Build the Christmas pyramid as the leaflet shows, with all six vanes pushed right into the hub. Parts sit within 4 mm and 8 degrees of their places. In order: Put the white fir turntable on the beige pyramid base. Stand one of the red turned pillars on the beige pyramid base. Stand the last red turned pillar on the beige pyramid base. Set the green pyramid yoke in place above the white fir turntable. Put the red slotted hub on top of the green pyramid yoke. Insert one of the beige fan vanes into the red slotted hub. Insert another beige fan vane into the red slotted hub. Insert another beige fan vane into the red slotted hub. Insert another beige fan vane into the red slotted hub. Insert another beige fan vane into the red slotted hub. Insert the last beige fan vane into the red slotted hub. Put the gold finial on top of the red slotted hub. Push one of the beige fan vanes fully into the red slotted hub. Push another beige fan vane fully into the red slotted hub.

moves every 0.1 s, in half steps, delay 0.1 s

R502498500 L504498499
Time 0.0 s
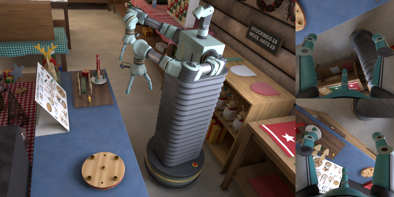C536 R483686621500600500542500409142t500418647i571541647m429541647e488637691 L500692537500600500458500591142t500582647i571459647m429459647e561643502

R504498514
R507498533
R510498569
R513496607
R515496635 L503496504
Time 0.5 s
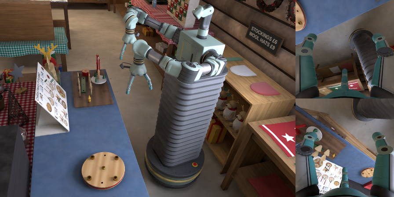C536 R483686625500600500542500409142t500418647i571541647m429541647e489638695 L500692536500600500458500591142t500582647i571459647m429459647e561643502

R517496651 L503496504
R519498655
R519498653
R518498647
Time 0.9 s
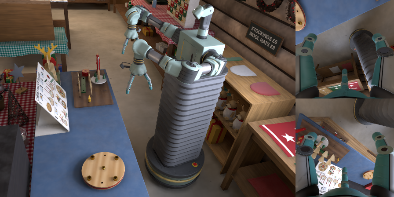C536 R485685647500600499542500409142t500418647i571541647m429541647e498640715 L500692537500600500458500591142t500582647i571459647m429459647e561643502

R517498637
R514498615
R512498585
R509498553
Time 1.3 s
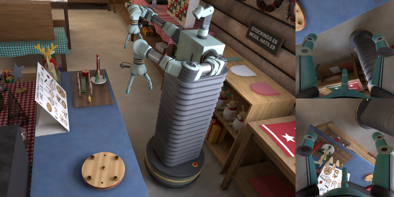C536 R487686669500600499542499409142t500418647i571541647m429541647e511646733 L500692537500600500458500591142t500582647i571459647m429459647e561643502

hold
hold
hold
hold
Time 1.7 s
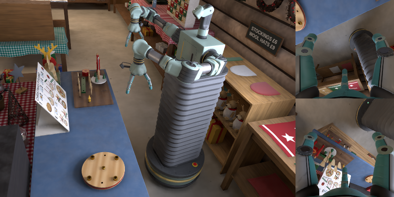C536 R488686676500600500542500409142t500418647i571541647m429541647e516648737 L500692537500600500458500591142t500582647i571459647m429459647e561643502

hold
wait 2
R504494499
R506494499
hold
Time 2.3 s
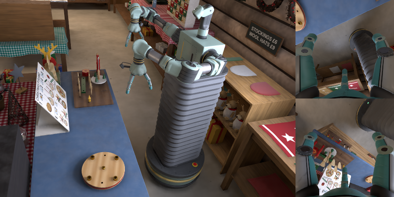C536 R488686676500600500542500409142t500418647i571541647m429541647e516648737 L500692537500600500458500591142t500582647i571459647m429459647e561643502

hold
hold
hold
B502498498
B510492490
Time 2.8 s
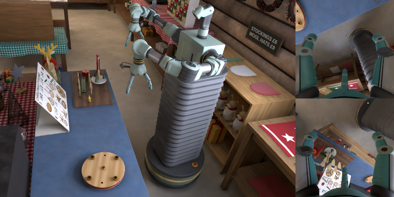C536 R489685676500600500542500409142t500418647i571541647m429541647e516648737 L500692537500600500458500591142t500582647i571459647m429459647e561643502

B521481479
B533471467
B541463459
B545459454
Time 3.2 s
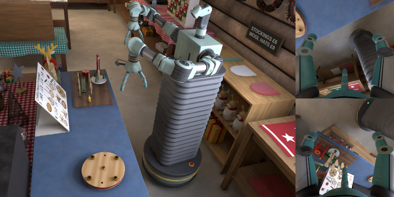C536 R485684683499600501538501407142t500418647i571541647m429541647e512648744 L489691543499600501462499593142t500582647i571459647m429459647e545644507

B545458454
B542461457
B535468464
B525478474
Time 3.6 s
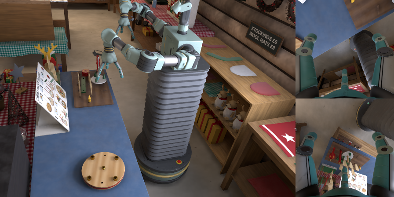C536 R466686708501600500526499403142t500418647i571541647m429541647e506648763 L454693568501600500474501597142t500582647i571459647m429459647e509643523

R515490490 B513489487
B508494493
B512493489
B524487479
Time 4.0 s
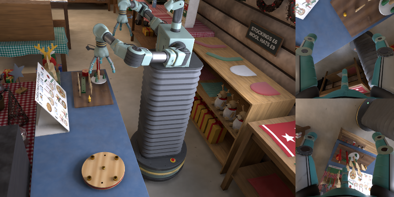C536 R464685717500600500521500402142t500418647i571541647m429541647e504648770 L444692578500600500479500598142t500582647i571459647m429459647e496643529

B535480470
B543474463
B548471459
B549471458
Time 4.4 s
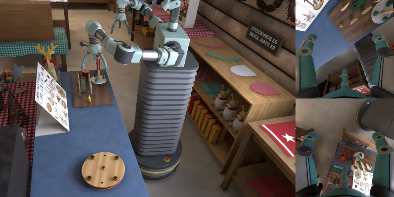C536 R457685727500600500514500401142t500418647i571541647m429541647e500648779 L427692591500600500486500599142t500582647i571459647m429459647e474644541

B546473460
B539477465
B530483473
B519489483
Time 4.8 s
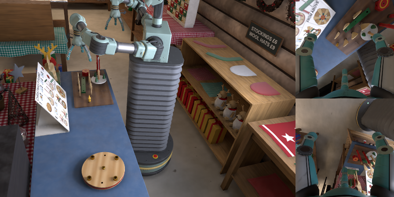C536 R446686748501600500503500400142t500418647i571541647m429541647e497648792 L401692615501600500497500600142t500582647i571459647m429459647e444643558

B509495492
hold
hold
hold
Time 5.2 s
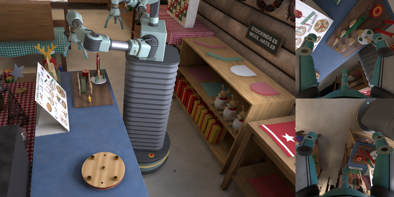C536 R445685753500600500499500400142t500418647i571541647m429541647e496648796 L396692621500600500500500600142t500582647i571459647m429459647e436643563

hold
hold
hold
hold
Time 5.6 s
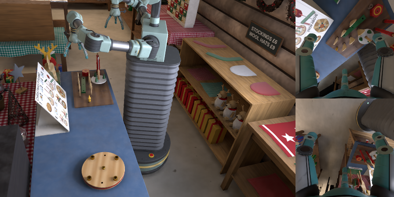C536 R445685752500600500499500400142t500418647i571541647m429541647e495648796 L396692621500600500500500600142t500582647i571459647m429459647e436643564

hold
R505496495 L506498497t500499500i499501500m501501500
L513508508500496498500t500491500i492505500m508505500
L522518525497488496500t500488500i490506500m510506500
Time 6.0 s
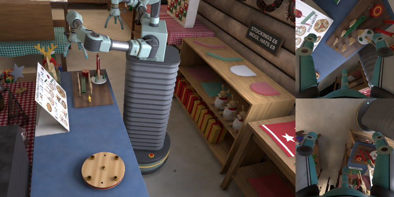C536 R445685752500600500500500400142t500418647i571541647m429541647e495648796 L396692621500600500500500600142t500582647i571459647m429459647e436643564

L536528542495474491500t500489500i490505500m510505500
L546528552492458487500t500492500i490505500m509505500
L552530557490446483500t500494500i490505500m510505500
L554534555487438482500t500495500i490506500m510506500
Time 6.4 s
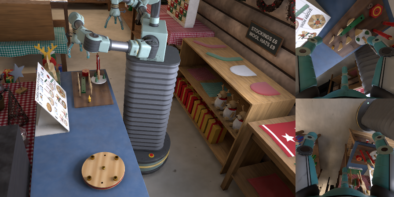C536 R445685752500600500499500400142t500418647i571541647m429541647e495648796 L400696626504600498490502599120t500568647i559466647m441466647e434646568

L552540553483434482500t500495500i491506500m509506500
L547546550481434480500t500493500i490506500m510506500
L541552551479434481500t500492500i490506500m510506500
L537554551477436483500t500492500i490506500m510506500
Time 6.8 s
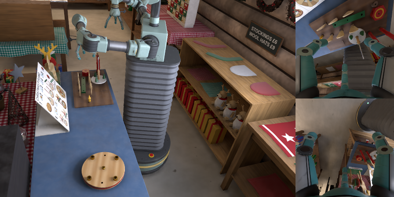C536 R445685752500600500499500400142t500418647i571541647m429541647e495648796 L408702635515599493458513590097t500561647i547473647m453473647e430651576

L530556554475436483500t500492500i490506500m510506500
L524556557474436485500t500491500i490506500m511506500e484558577
L520558558474436485500t500491500i489506500m511506500
L516562556474440487500t500489500i490506500m510506500
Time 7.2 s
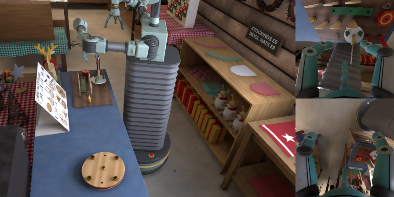C536 R445685752500600500499500400142t500418647i571541647m429541647e495648796 L413710643528595488432529567072t500551647i535480647m465480647e427658587

L517568548474446487500t500488500i495503500m505503500
L521572537478456489500t500488500i496502500m504502500
L523564523485470494500t500494499i498501499m502501499
L521550509492482497500t500492497i487507495m513507495
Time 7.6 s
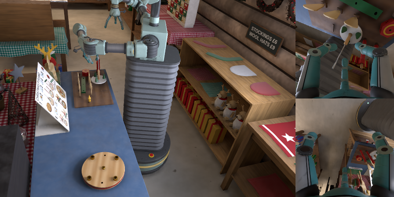C536 R445685752500600500499500400142t500418647i571541647m429541647e495648796 L416721652539591485418542539049t500537647i526485647m474485647e426667598

L514530502t500496500i499500500m501500500
Lt500494499i494504498m506504498
Lt500487496i487508494m513508494
Lt500499500i501500500m499499500
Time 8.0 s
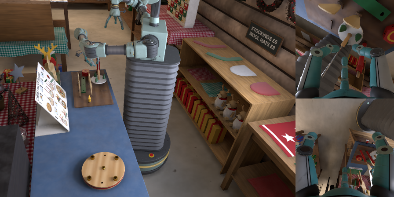C536 R445685752500600500499500400142t500418647i571541647m429541647e495648796 L418727653541590485416544531036t500530646i521488645m479488645e427673599

Lt500503502i508495503m492495503
hold
hold
hold
